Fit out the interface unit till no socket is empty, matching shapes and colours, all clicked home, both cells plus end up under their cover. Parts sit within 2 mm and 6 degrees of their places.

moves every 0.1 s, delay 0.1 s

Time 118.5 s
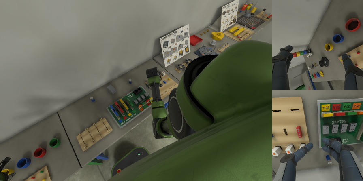C557 R536701393482598507423491436024t500479646i512520646m488520647e538653292 L334667244425562522560578482126t500575645i512426647m488426647e440654212 E463557

R557512539502502498500
R557512539
R556512540
R556512540501501499500
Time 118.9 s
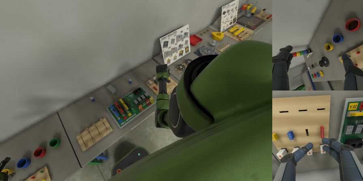C557 R554705406483598508422492437024t500479646i512520646m488520647e542650304 L334667244425562522560578482126t500575645i512426647m488426647e440654212 E463557

R556513541502501499500
R555514540
R550518536
R542522529501501499500
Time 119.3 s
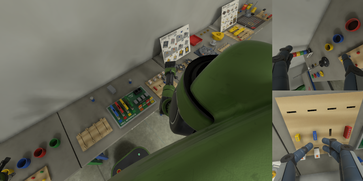C557 R572710419484598509422493438024t500479646i512520646m488520647e549643319 L334667244425562522560578482126t500575645i512426647m488426647e440654211 E463557

R527527518
R514527509
R504522502
R500513499
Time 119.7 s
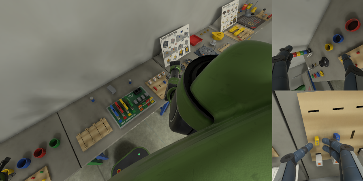C557 R583718427484598510421493439024t500479646i512520646m488520647e555633332 L334667244425562522560578482126t500575645i512426647m488426647e440654211 E463557

hold
hold
Rt500499500
hold
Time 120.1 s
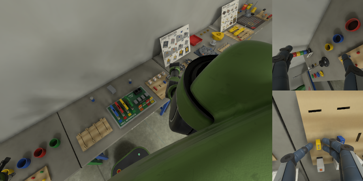C557 R583721427485598510421494439024t500479645i512520646m488520647e556631334 L334667244425562522560578482126t500575645i512426647m488426647e440654212 E463557

hold
R499500498t500504500i500495500m500494500
hold
Rt500504500i500495500m500494500
Rt500505500i500495500m500494500
